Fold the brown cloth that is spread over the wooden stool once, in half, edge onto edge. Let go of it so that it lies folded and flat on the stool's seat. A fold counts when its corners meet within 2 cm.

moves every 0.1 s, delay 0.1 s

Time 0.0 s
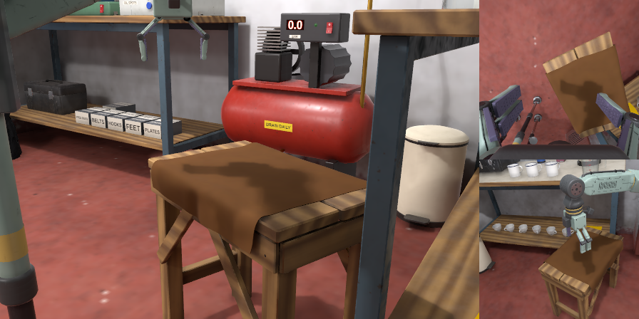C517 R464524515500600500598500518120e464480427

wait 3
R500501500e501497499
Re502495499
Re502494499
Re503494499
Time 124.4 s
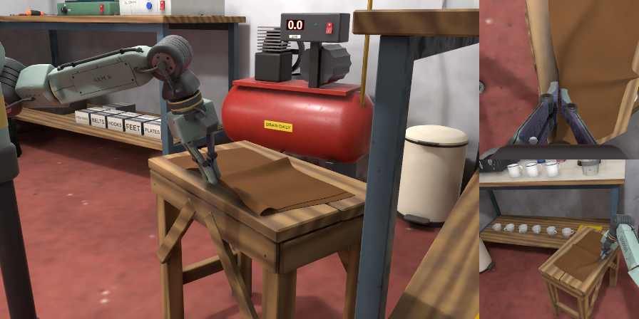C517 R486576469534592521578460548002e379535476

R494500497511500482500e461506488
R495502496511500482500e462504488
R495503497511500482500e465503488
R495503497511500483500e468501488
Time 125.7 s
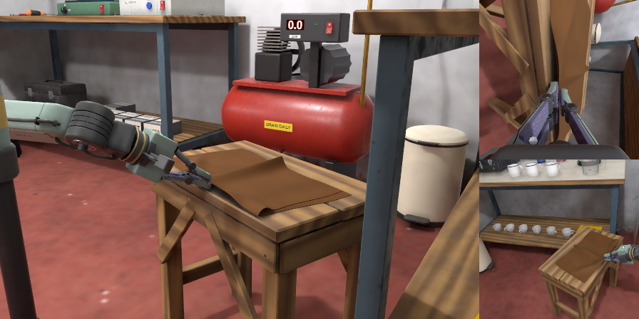C517 R482578466572553545545415528002e351538465

R503499502
R505499503
R506500503
R505500503
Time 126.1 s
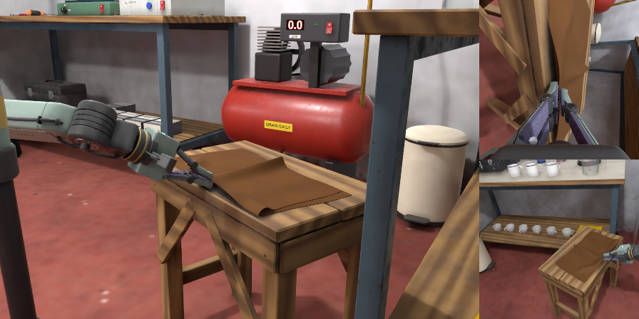C517 R483578467572553545545415528002e353538465

R504499503
hold
hold
hold
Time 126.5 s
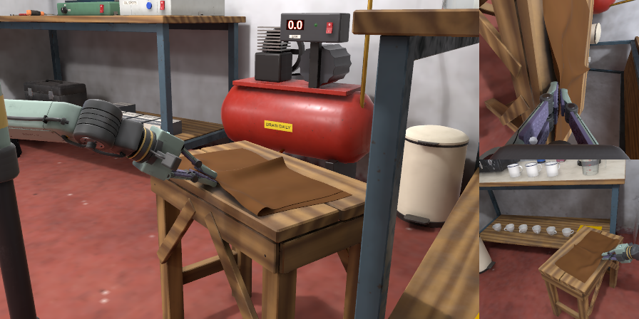C517 R484577468572553545545415528002e353539465

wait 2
R500499499500500500520
R499498499
R498497499
R496497498500500500517
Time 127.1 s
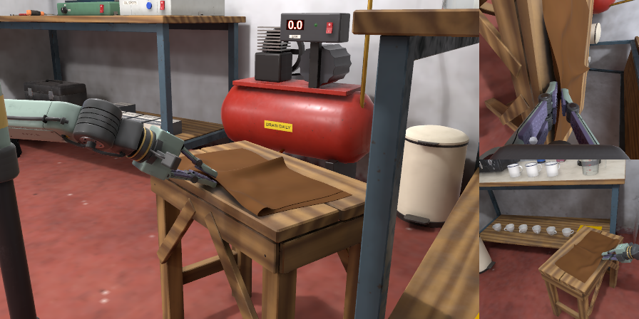C517 R484577468572553545545415528013e353539465

R492496495
R487497492499500502500
R484494491497500504500
R485490491496500507500
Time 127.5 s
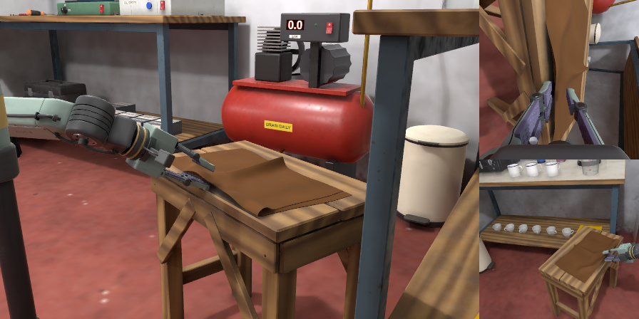C517 R480575465571555544547416529026e350537466

R489482494494500511500e507493513
R495476496492500514534e519497514
R504473496490500516500e534505510
R513473496489500517500e549512505
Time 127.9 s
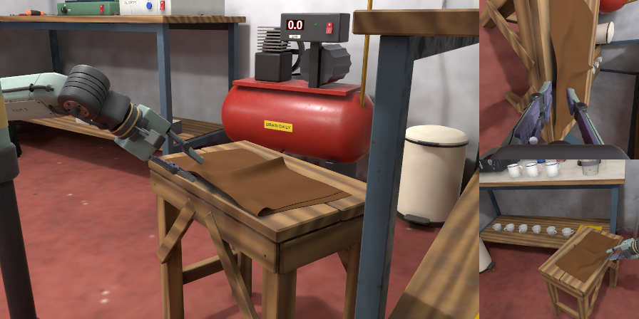C517 R476567463561569538559428536029e356536470

R523475497489500517500e565514502
R529478497489500517500e575509503
R532480497490500517500e577497508
R535480499490500516513e575484513
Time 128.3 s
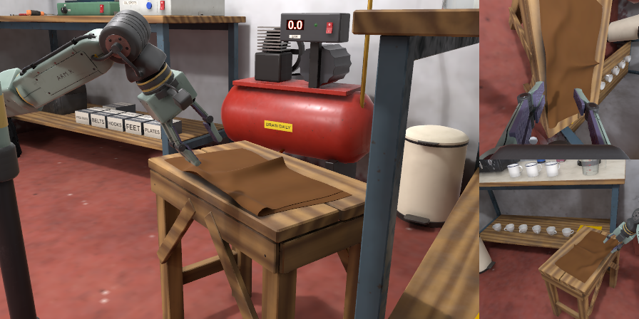C517 R486557462542587525574451545060e385539472

R540482505491501514500e567474516
R544485511491502511500e558468515
R547489517492502508500e550467512
R546492520493502505500e541469508
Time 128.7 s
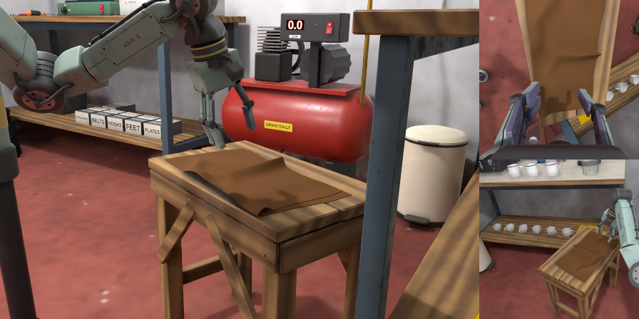C517 R503551464523597512583474549070e411526478

R537495518495502503500
R526496514496502501500
R512499508
R504500505
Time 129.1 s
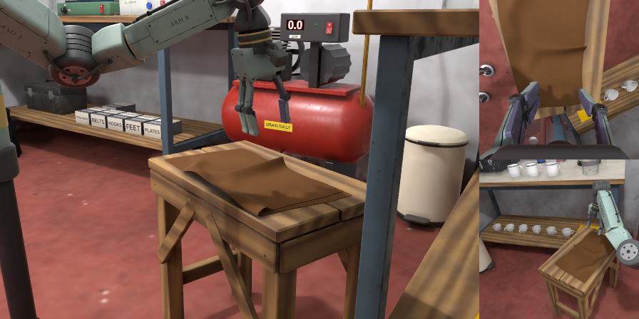C517 R516548470518598504586483549070e421518479

hold
hold
hold
hold
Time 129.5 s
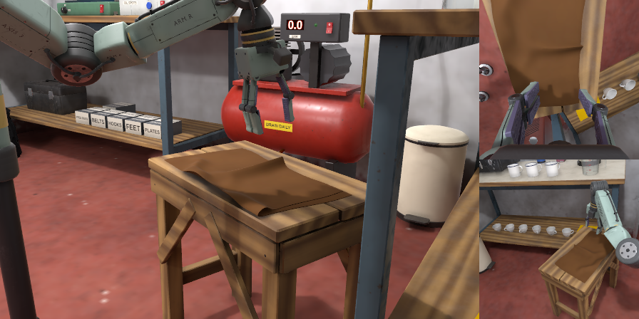C517 R517549471519598504586482548070e421519479

R500501501
hold
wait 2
R508505497500500500460
R518512494499500499460
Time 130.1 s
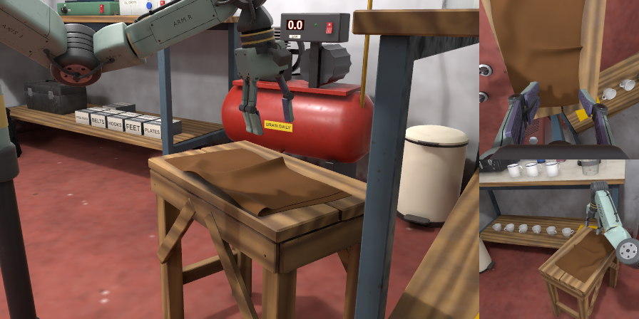C517 R517549471519598504585482549070e421519478

R530520489499501498460
R540526485498502496460
R546530482498502496460e528495482
R546531483498501496460e529493481
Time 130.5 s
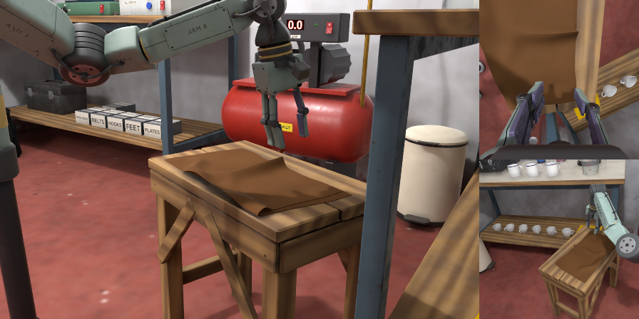C517 R530558466521598502586480548045e431517472

R541529485499501496460
R535528487499501496500
R526525492
R518522495
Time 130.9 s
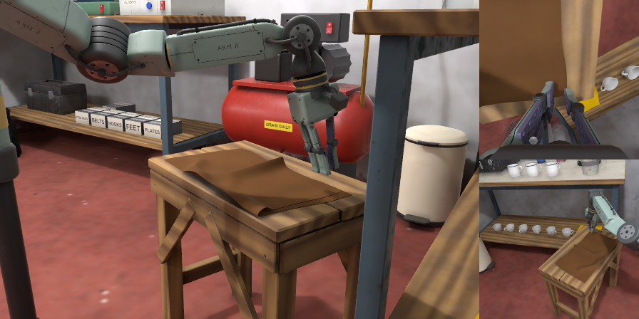C517 R546570460525597499586478547009e441515464

R510517497
R505514499
R502509500
R501505499
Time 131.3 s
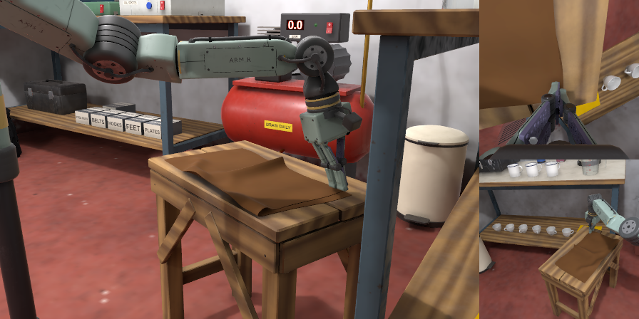C517 R550578459526597499585478547000e444515460

R501502498
R503502496
R505502493
R506502491
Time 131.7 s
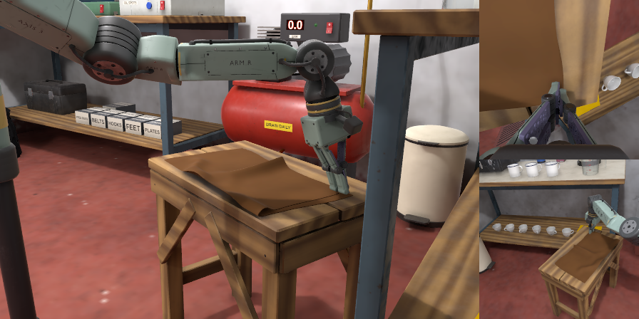C517 R551578458526597500585477547000e445515459

R505502492
R504502493
hold
hold
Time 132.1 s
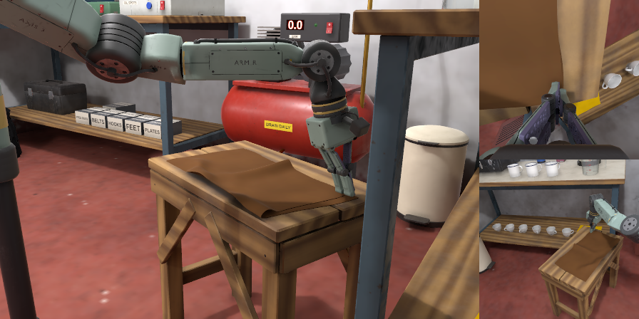C517 R553578455526597500585477547000e446514458

hold
R500497500
R499492500
R492482503
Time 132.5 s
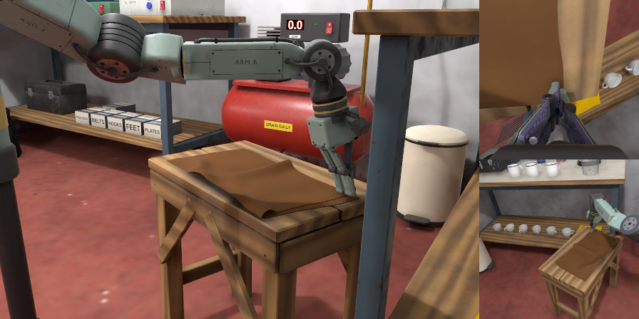C517 R552577455526597500585477547000e446514458

R481475506e483503520
R467474511500499501500e472508527
R454476515500499503500
R443484520501498506500
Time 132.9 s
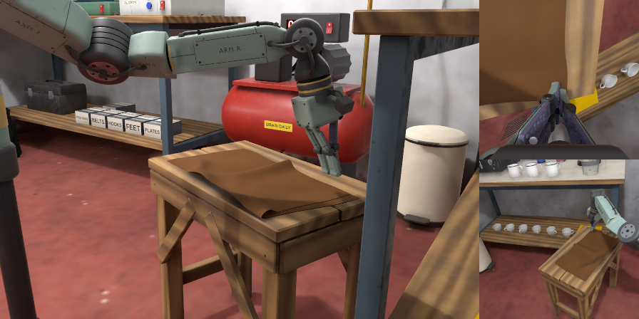C517 R540566459525597500585478548000e435518468

R439491523501496508500
R437497524501495510500e462513517
R438499525501495511500e464510515
R444504524502497510500e466510511
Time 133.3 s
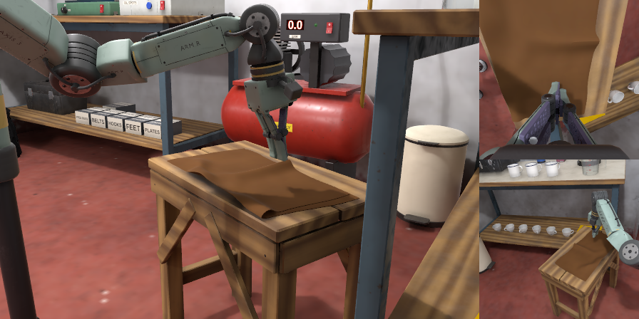C517 R514563469514599504584486552000e418524475

R454508521501498507500e470511507
R468509516
R482508510500499503500
R492506505
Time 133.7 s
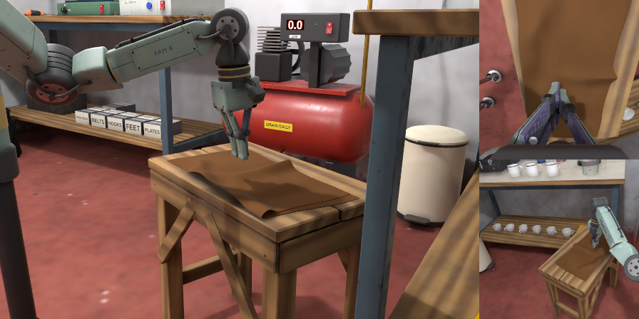C517 R501566476508600505584490554000e408528477

hold
hold
hold
hold
hold
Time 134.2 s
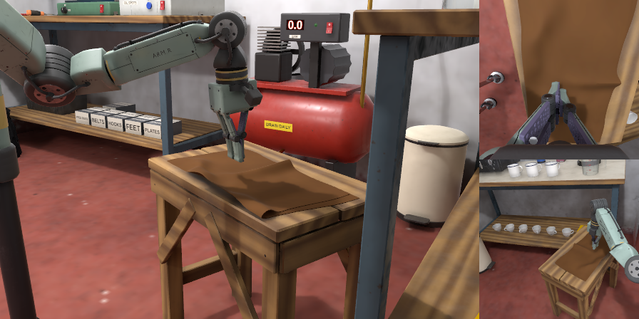C517 R500567476507600505584491554000e408529477

hold
R501499499
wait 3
R499505501
R499511502
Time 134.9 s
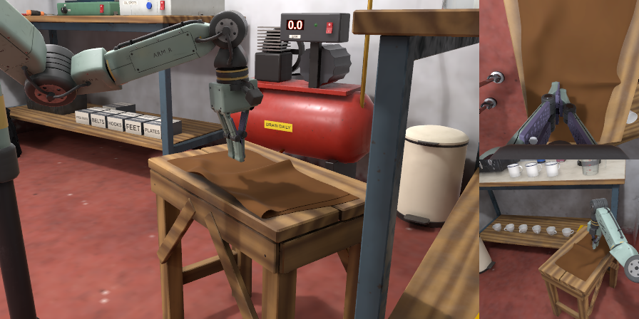C517 R500567476507600505584491554000e408529477

R499516503
R500517504
R502516504
R505511504
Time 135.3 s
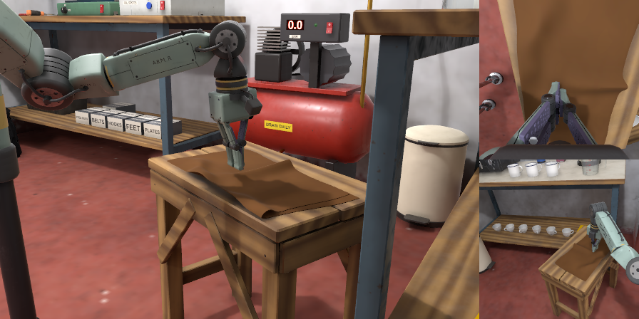C517 R500573478507600505584491554000e407531475

R508507505
R510503507
R511501507
R511500507e508491504
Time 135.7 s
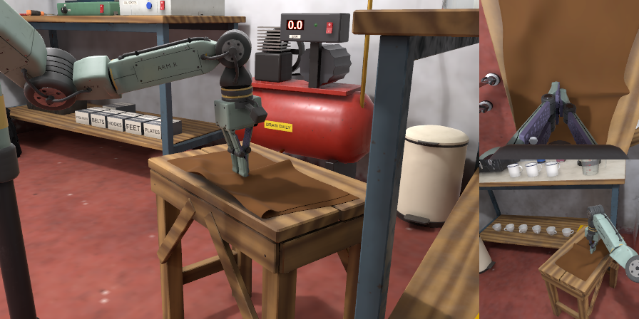C517 R503576480507600505584492554000e411529476

R511500508
R511500508
R512500508
R511501508
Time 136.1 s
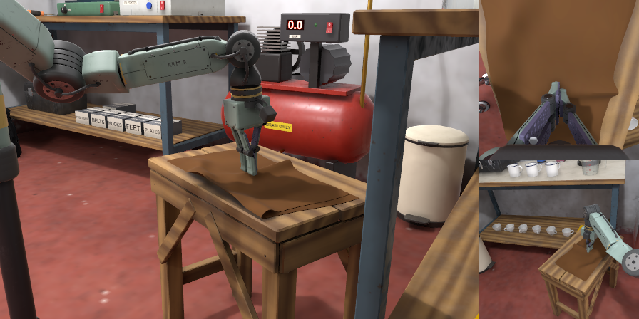C517 R508576483507600505584492554000e415525477

R511501508
R510500507
R509500506
R506501504
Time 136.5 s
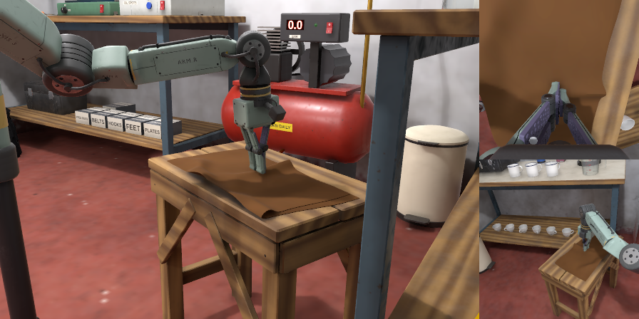C517 R513577486507600505584492554000e419523477

R503500502
hold
hold
hold
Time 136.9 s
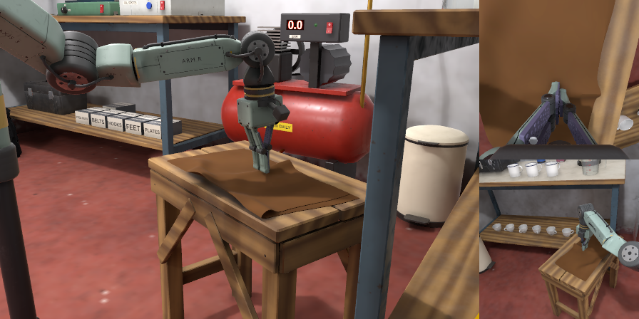C517 R514577487507600505584491554000e420522477

R502501502
R505501503
R508500505
R510500506
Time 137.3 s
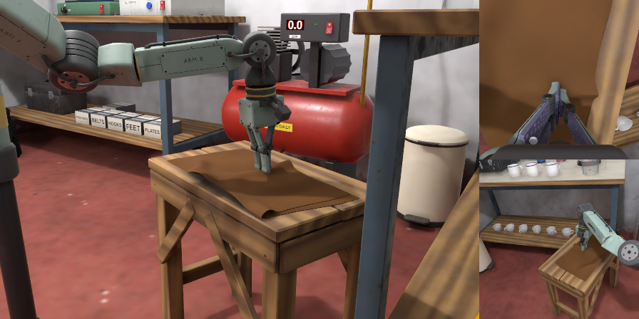C517 R516577488507600505584491554000e421521476

R510500507
R510500507
R511500507
R510500506
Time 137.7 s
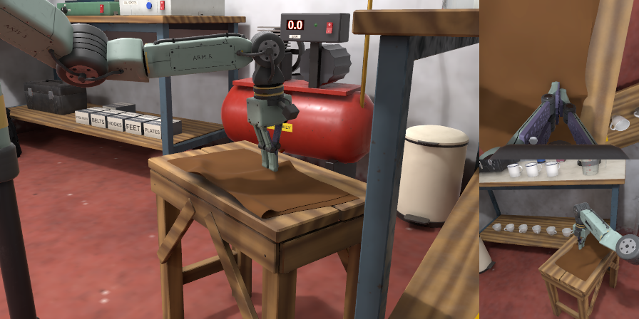C517 R520577491507600505584492554000e426518476

R509500506
R509500506
R509501505
R509501505
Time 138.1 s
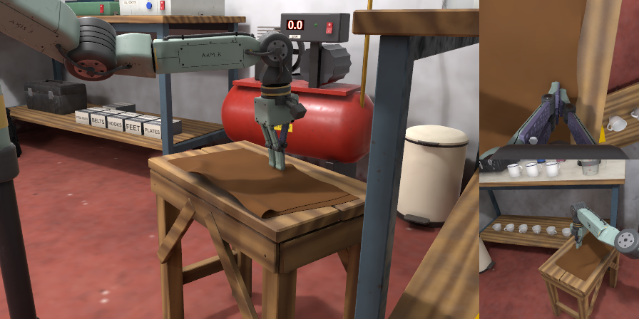C517 R524577493507600505584492554000e431515475

R508500504
R505500503
R502501502
hold
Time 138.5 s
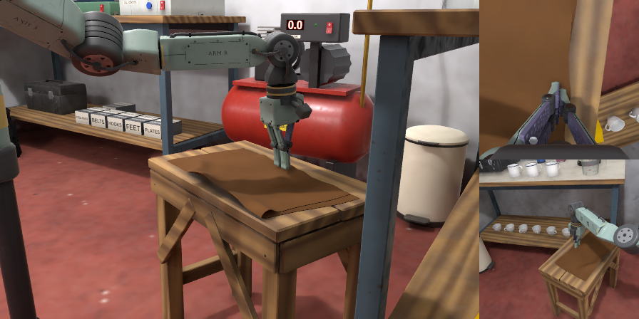C517 R526577495507600505584492554000e433513474

hold
hold
R501500498
R503500495
R506500491
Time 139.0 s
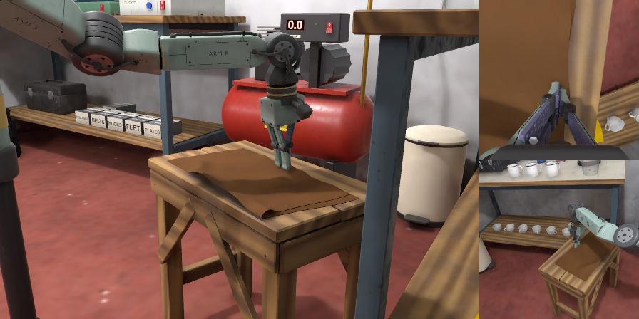C517 R527577494507600505584491554000e434513473

R507500489
R508500488e506497497
R508500489e505496497
R506500491
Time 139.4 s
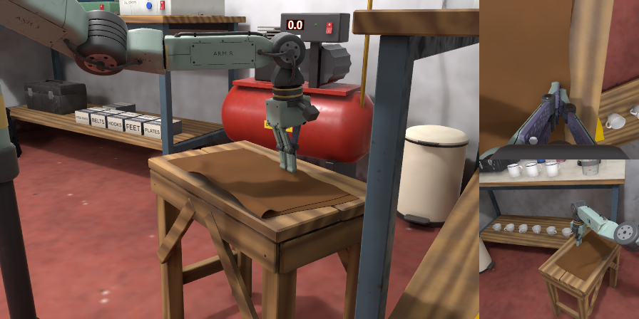C517 R530578489507600505584491554000e436512472

R505500493
hold
hold
hold
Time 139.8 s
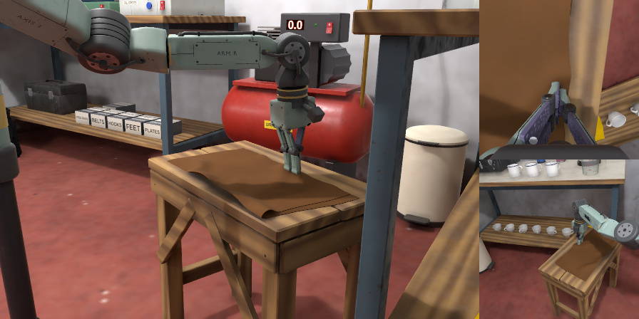C517 R531577488507600505584491554000e437512471

R501500499
R501501497
R503501494
R504501492
R506500490
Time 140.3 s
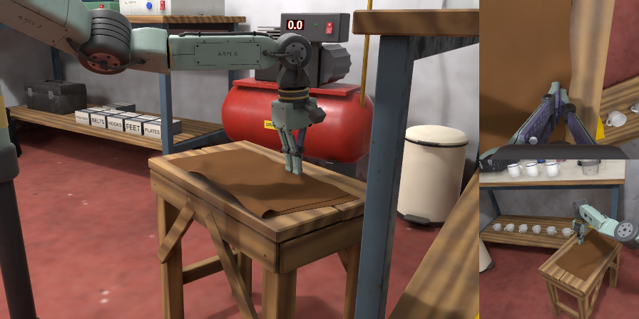C517 R532578485507600505584491554000e438512470

R506500489
R507500488
R507500489
R506500491
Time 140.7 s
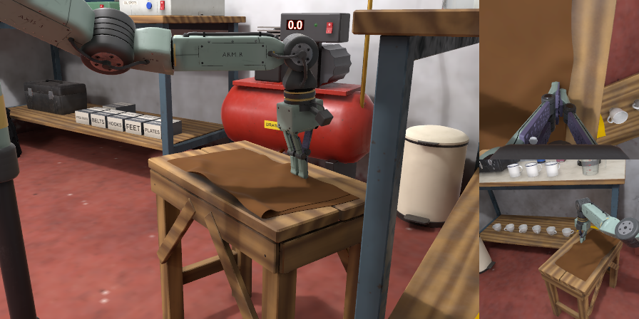C517 R535578481507600505584491554000e441511467

R504500493
R502500496
hold
hold
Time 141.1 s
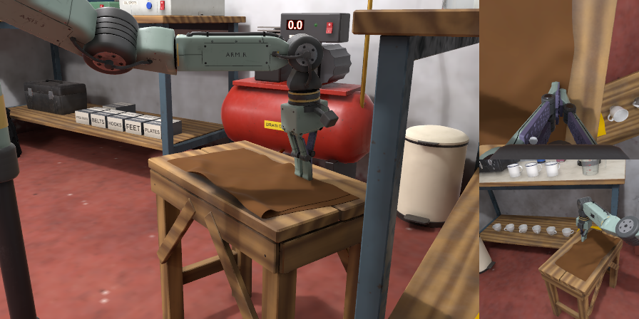C517 R536578479507600505584491554000e442511466

hold
R501500498
R503500495
R505500492
R506500490
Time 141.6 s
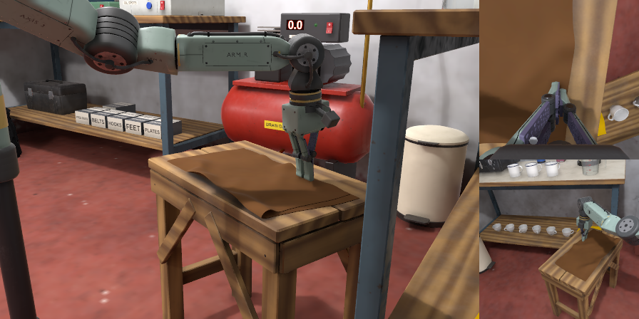C517 R537578477507600505584491554000e443511465

R506500489
R506500490
R507500489
R507500489
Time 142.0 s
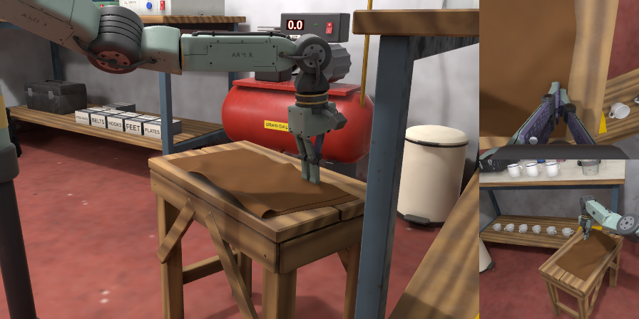C517 R540578472507600505584491554000e445510463

R506500491
R504500494
hold
R501500499
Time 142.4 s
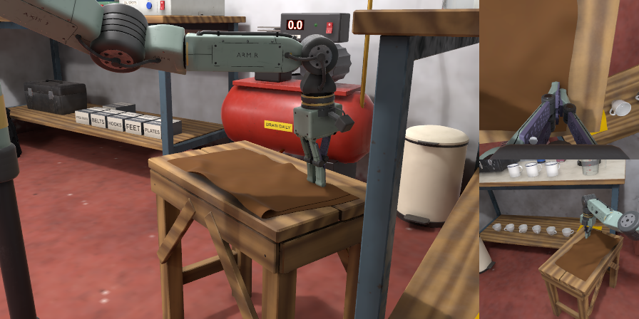C517 R541578469507600505584491554000e447510461

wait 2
R501500499
R501500498
R502500497
R502500497
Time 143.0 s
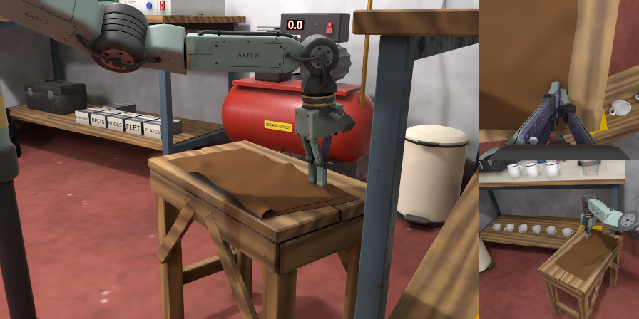C517 R542578469507600505584491554000e448510460

hold
hold
hold
R501500499
R501500498
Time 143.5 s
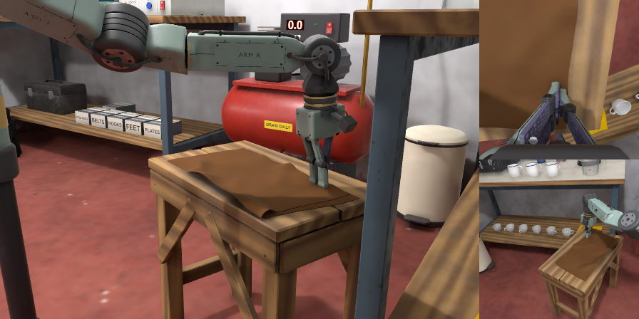C517 R542578468507600505584491554000e448510460

R502500497
R502501497
hold
hold
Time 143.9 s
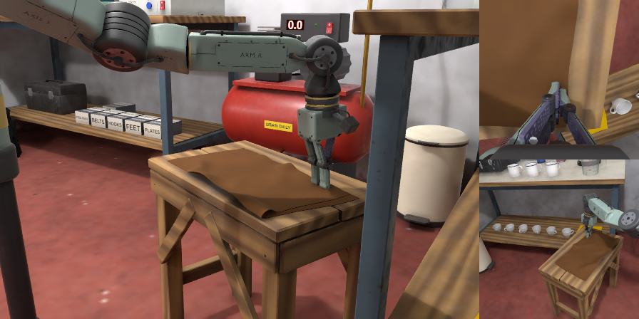C517 R543578467507600505584491554000e449509459

hold
R501500498
R502500497
R502500496
R502500496
